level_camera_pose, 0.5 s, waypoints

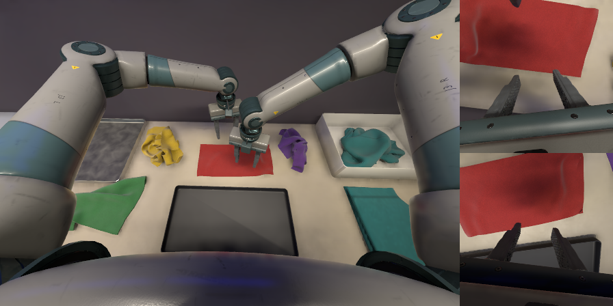R 66 575 351, 1 100 0, 95 -1 -32, 63. L -15 570 495, 0 100 -1, -96 -1 -27, 67. Base. Camera 680, 0 83 56, 100 0 0
R517644338501600500595499468063 L496642374500600499404499473067 B500500500

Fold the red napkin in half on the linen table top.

R506648337501600500600499497064 L507648374500600500400500503063
